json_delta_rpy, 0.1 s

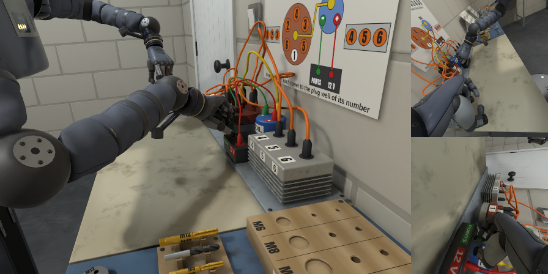R 574 -78 60, 75 -17 -64, 23 97 0, 0, tips 17 36 107, 18 57 110, 7 44 65, -10 42 58, -22 41 52. L 394 242 142, -16 -6 -98, -34 94 0, 11, tips 17 -29 106, 18 -65 107, 7 -44 74, -10 -40 66, -22 -39 59. Base. Camera 372 -721 321, 18 91 -37, 98 -21 -6

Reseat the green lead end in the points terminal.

{"right": {"position": {"x": -4.9, "y": 0.4, "z": 5.6}, "grip": 0.11, "thumb": {"thumb_x": 0.0, "thumb_y": -2.9, "thumb_z": 0.6}, "index": {"index_x": 0.0, "index_y": 1.5, "index_z": 0.1}, "middle": {"middle_x": 0.0, "middle_y": 0.3, "middle_z": 2.1}, "little": {"little_x": 0.1, "little_y": 0.4, "little_z": -1.9}}}
